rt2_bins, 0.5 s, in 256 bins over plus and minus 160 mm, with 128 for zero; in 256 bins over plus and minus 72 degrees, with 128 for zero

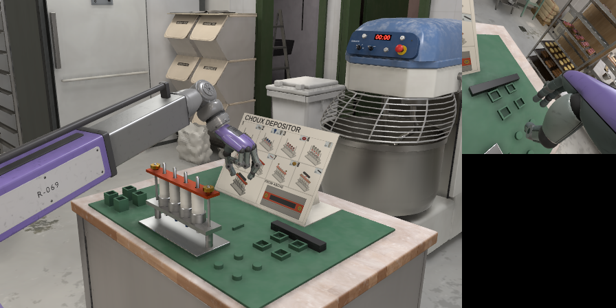R 798 77 1126, 1 1 -100, 41 -91 0, 37, tips 15 22 122, 24 74 123, 6 74 123, -9 32 78, -19 32 70. Base. Camera -36 -784 1550, 65 70 -30, 74 -68 0

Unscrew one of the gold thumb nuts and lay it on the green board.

0 89 149 128 127 128 93 152 128 128 128 128 128 128 128 128 128 128 128 128 128 128 128 128 128 128
